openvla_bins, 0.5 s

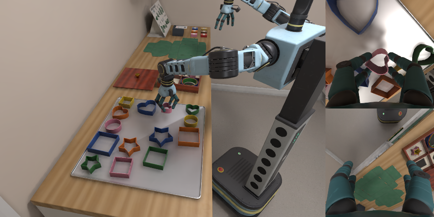R 416 -559 1374, 1 78 63, -78 40 -49, 112, tips 19 -66 131, 19 66 131, -19 66 131, -19 -66 131. L 21 -12 1048, 1 78 63, 90 -28 34, 33, tips 19 25 131, 19 -25 131, -19 -25 131, -19 25 131. Base. Camera 1589, 0 -78 -63

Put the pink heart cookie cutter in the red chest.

128 128 128 128 128 128 255 128 128 128 128 128 128 128 128 128 128 128 128 131 103 159 128 74 86 40 128 128 128 128 128 128 128 128 128 128 129 128 128 128 128
